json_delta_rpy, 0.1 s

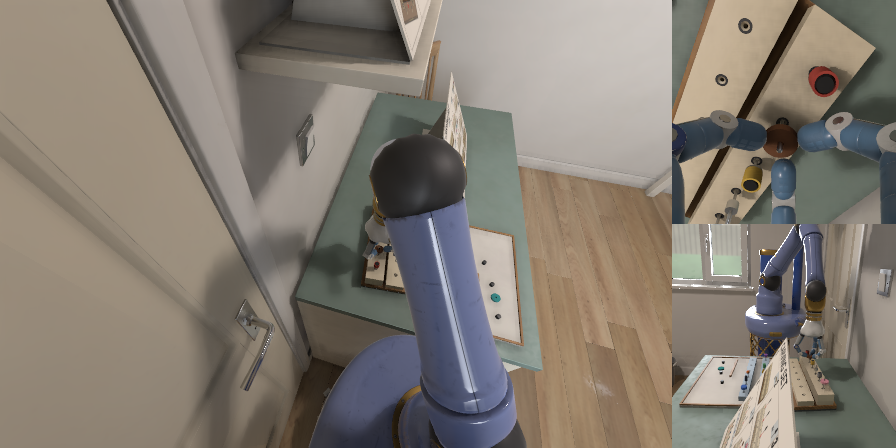R 459 177 81, 0 0 -100, -10 100 0, 24, tips 0 -22 132, 17 10 133, -17 9 133. Base. Camera 11 172 782, 57 17 -80, 28 -96 0

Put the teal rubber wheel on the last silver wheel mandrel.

{"arm": {"grip": 0.24}}
